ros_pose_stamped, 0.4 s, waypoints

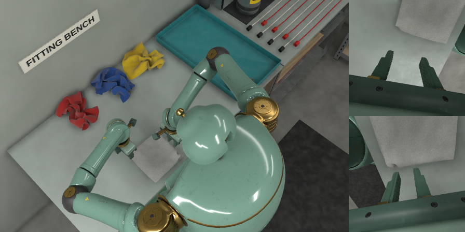R 360 -90 849, -1 3 -100, 100 0 -1, 26. L 445 104 920, 0 -6 -100, -100 0 0, 52. Base. Camera -127 427 2330, 34 -36 -87, -73 -69 1
right_pose: {position: {x: 0.3599, y: -0.0899, z: 0.8494}, orientation: {x: -0.707, y: -0.707, z: -0.004, w: 0.014}}
right_gripper: {position: 0.0264}
left_pose: {position: {x: 0.4452, y: 0.1036, z: 0.9199}, orientation: {x: 0.708, y: -0.706, z: 0.020, w: 0.019}}
left_gripper: {position: 0.0516}
base: {forward: 0.0000, left: 0.0000, turn_left: 0.000}

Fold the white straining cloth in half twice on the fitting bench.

right_pose: {position: {x: 0.3337, y: -0.0878, z: 0.7957}, orientation: {x: -0.707, y: -0.707, z: 0.006, w: 0.007}}
right_gripper: {position: 0.0265}
left_pose: {position: {x: 0.4451, y: 0.1034, z: 0.9200}, orientation: {x: 0.708, y: -0.706, z: 0.020, w: 0.018}}
base: {forward: 0.0001, left: 0.0001, turn_left: 0.000}
